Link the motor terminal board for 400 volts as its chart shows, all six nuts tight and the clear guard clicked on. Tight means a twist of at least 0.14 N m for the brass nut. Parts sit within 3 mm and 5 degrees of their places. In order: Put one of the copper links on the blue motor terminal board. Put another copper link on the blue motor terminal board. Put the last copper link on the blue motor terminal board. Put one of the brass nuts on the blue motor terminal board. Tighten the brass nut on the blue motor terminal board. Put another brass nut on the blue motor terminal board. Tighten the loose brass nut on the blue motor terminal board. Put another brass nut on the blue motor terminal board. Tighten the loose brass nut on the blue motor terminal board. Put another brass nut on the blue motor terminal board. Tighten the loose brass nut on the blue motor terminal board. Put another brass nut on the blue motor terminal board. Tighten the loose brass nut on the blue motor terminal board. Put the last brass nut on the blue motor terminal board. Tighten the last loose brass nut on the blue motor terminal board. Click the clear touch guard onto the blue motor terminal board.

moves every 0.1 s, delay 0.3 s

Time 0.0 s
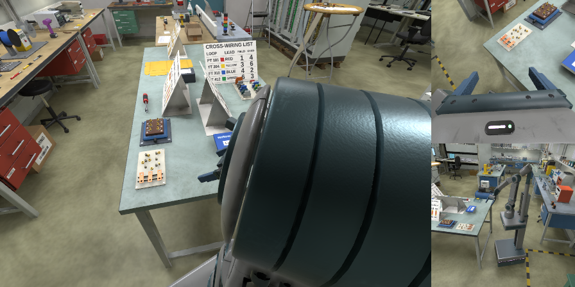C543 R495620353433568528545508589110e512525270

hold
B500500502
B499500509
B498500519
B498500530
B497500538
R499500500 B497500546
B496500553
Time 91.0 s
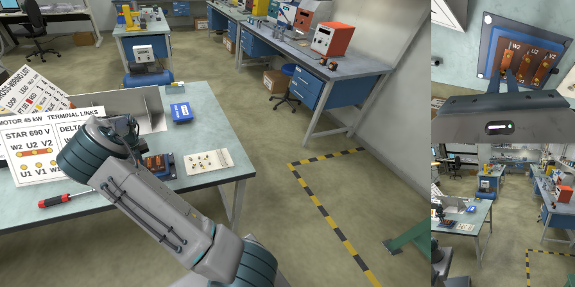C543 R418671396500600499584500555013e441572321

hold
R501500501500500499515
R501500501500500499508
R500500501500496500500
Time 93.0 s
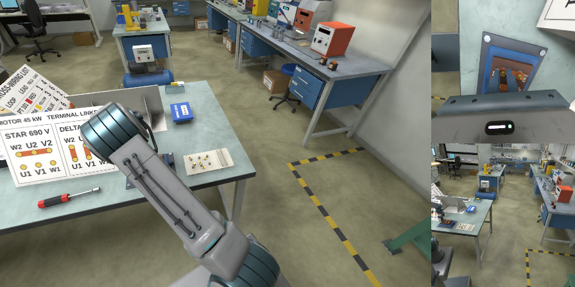C543 R417671396500600500446500584013e451566328

R501500499499513500500
R501500499499514500500
R501500499500514500500
R501500499500513500500
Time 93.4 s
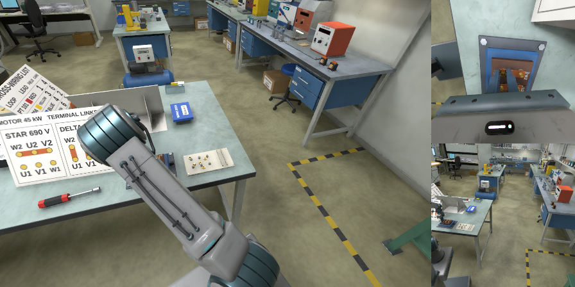C543 R417671396500600500460500592014e450566328

R501500499500513500500
R501500499499513500500
R501500499499513500500
R501500499500512499500
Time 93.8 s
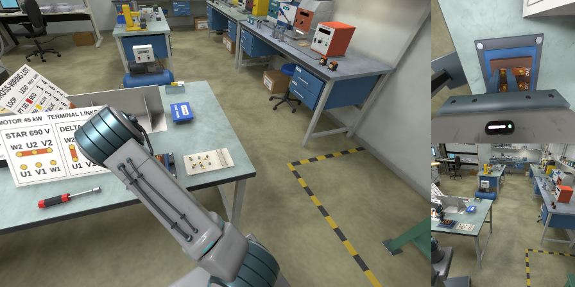C543 R417671396500600500477500597014e449567327

R501500499500508499500
hold
hold
R501500499500501500514
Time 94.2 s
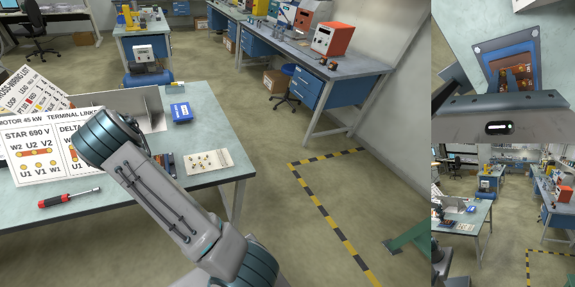C543 R417671396501600500494500600013e447567326

R501500499500501500508
hold
hold
R500500500500496500500
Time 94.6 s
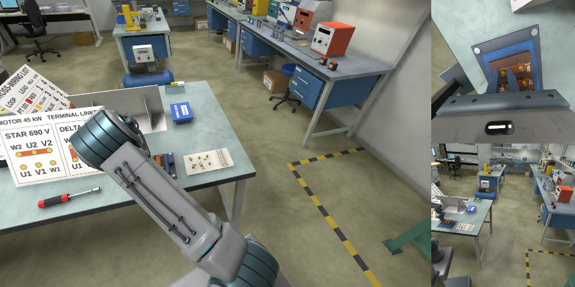C543 R418671396501600500495500600027e447568326

R499500500500475500500
R499500501500453500500
R500500501500442500500
R501499500500440500500
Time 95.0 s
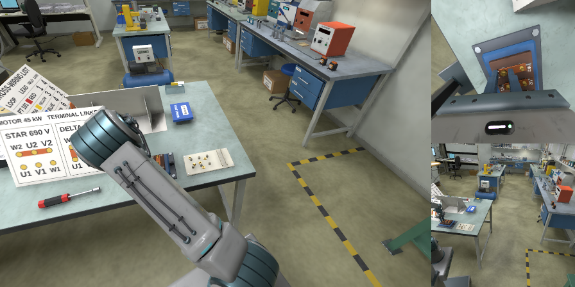C543 R418671396501600500489500599021e447567326

R501499500500440500500
R500500500500442500500
R500500500500452500500
R500499500500465500487
